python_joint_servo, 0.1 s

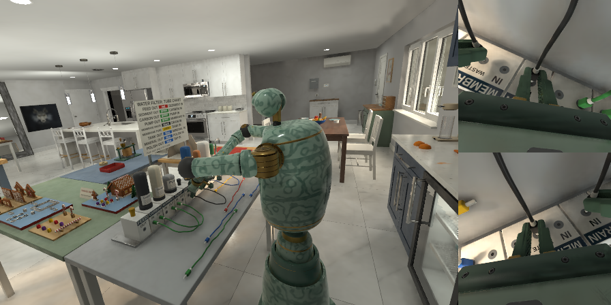R joints 102 26 -123 92 -134 44 -98, 599 -101 68, 50 22 -84, 0 97 26, 13. L joints 95 14 -114 85 -138 54 -100, 596 8 69, 50 -23 -84, 0 97 -26, 13. Torso joints 311. Base. Camera -146 976 654, 42 -86 -27, -91 -42 -8
right.servo_j([1.778, 0.453, -2.151, 1.609, -2.346, 0.761, -1.710])
right.gripper.move(0.013)
left.servo_j([1.665, 0.249, -1.987, 1.475, -2.409, 0.943, -1.749])
left.gripper.move(0.013)
torso.move(0.311)
base.move(0.000, 0.000, 0.000)

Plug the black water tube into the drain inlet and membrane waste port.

right.servo_j([1.774, 0.445, -2.150, 1.581, -2.319, 0.747, -1.732])
right.gripper.move(0.000)
left.servo_j([1.663, 0.244, -1.984, 1.450, -2.388, 0.933, -1.771])
left.gripper.move(0.000)
